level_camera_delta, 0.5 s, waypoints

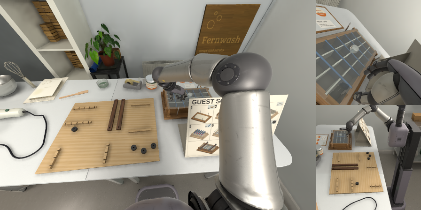R 108 424 423, 1 100 7, 100 -2 6, 40, tips 12 13 104, 20 66 105, 5 65 105, -8 34 56. Base. Head -6 49. Camera 564, 0 75 66, 100 0 0

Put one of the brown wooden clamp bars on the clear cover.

R503502503500500500501t500500500i500500500m500500500r500500499 B501570501
